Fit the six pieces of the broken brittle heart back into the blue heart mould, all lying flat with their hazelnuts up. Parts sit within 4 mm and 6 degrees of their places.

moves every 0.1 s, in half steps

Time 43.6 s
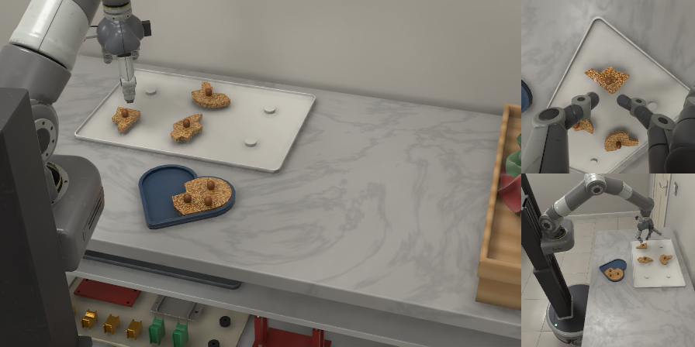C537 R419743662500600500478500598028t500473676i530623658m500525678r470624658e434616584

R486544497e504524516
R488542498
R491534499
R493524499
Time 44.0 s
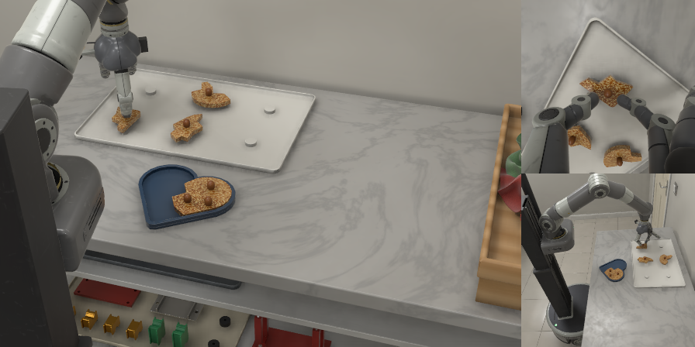C537 R416752662500600500478500598028t500473676i530623658m500525678r470624658e434621587

R497516499
R502508499
R503502501
hold
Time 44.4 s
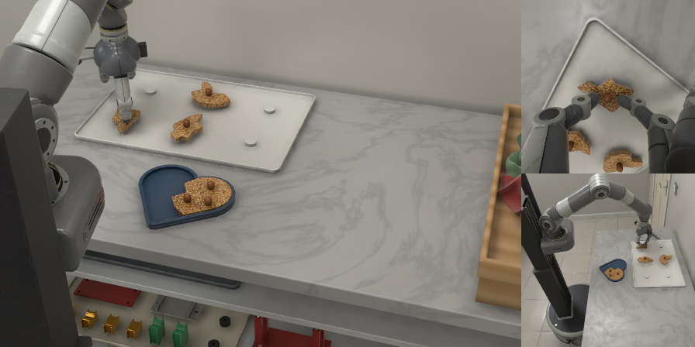C537 R416754662500600500478500598028t500473676i530623658m500525678r470624658e434622588

hold
R500502500t500504500i500501499m500497500
R500504500t500505500m500496500
Rt500505500m500496500
Rt500505500i500502498m500496500
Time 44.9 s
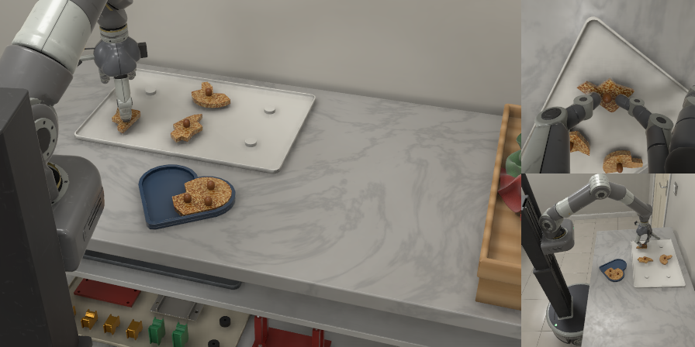C537 R416754662500600500478500598021t500477676i530622659m500521678r470624658e434622588

Rt500505500m500496500
Rt500505500m500496500
Rt500505500m500496500
Rt500499500m500496500
Rt500503499i500502498m500496499r500500499
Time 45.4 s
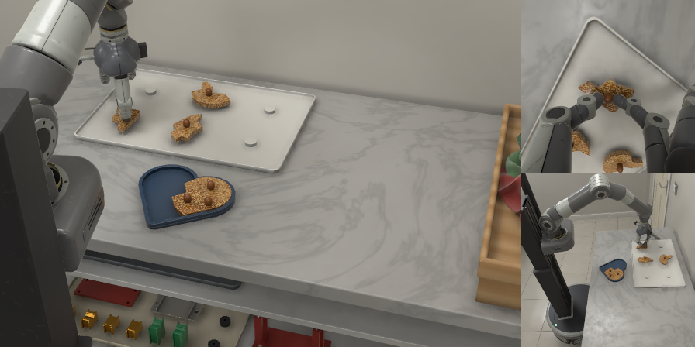C537 R416754662500600500478500598013t500481676i530622659m500518678r470624658e434622588

Rt500506497i500499501m500491496r500497502
Rt500510496i500495504m500487494r500493505
R502494499i500492506r500493505
R502484499i500491507r500495504
